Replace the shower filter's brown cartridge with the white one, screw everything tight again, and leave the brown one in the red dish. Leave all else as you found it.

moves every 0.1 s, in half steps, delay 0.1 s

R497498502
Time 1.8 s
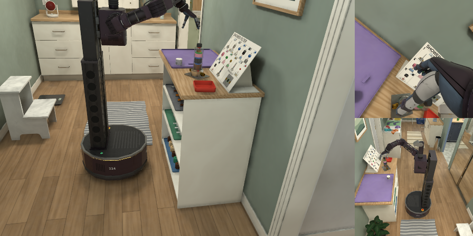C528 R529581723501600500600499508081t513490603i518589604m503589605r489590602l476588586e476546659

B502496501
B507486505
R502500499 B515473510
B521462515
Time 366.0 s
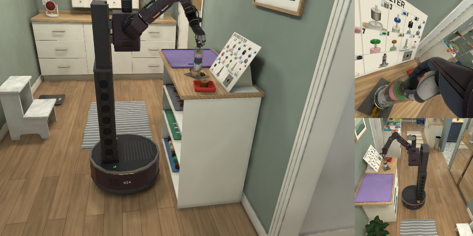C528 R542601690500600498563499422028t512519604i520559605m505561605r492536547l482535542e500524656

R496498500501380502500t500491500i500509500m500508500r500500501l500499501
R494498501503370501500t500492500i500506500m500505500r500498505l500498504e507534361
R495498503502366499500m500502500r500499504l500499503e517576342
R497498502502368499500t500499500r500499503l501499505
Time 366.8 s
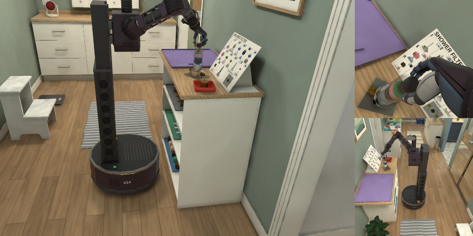C528 R542601692500600499579501561042t512512604i520566605m505566605r492533553l482533549e500542615

R500498500503398498500l500500501e525600467
R501500497502396499500
R502500499502388499500r500501501
R501498502502382499500t500505500i500495500m500495500
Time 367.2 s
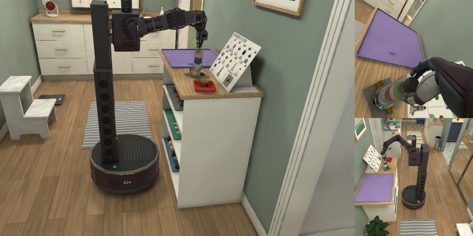C528 R542601692500600500521500598042t512512604i520566605m505566605r492533555l482533550e506558613

R499500503503376501500e546530570
R498498501503390501500t500509500i500492500m500491500e535492574
R498498501502436499500t501512498m500495498r500500499
Rt502526492i499488497m500488495r500500498l500500498e504480519
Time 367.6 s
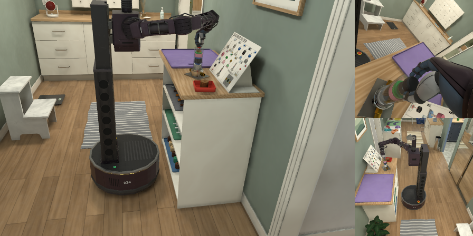C528 R541601693499600502447498585030t513518605i520560605m505560606r492534555l482533550e512559625

Rt505541479i497479493m499481491
R497498502497520499500t507548468i497473488m499475487r500500497l501500498
R497498502497566499500t507545471i497474489m499476488l501501498
R497498504499606498500t506544472i499473489m500475488r500500498e456470430
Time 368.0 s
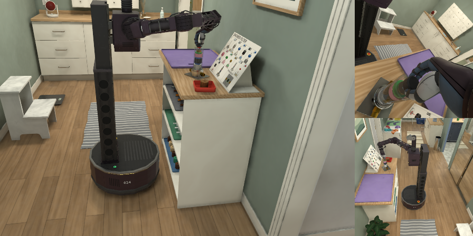C528 R541601692500600501452499588024t514522604i516559605m504558604r492534553l482533548e510557622

R497498504502620499500t502541477i503475491m500479491r500500498l500500498
R499498503502618499500t499536482i504478493m500482493r500500498l500500498e449434458
R499498503502606499500t496531487i505481495m502485495r500500498
R500498504500594500500t494524491i503485497m504489497r500500498l500500498
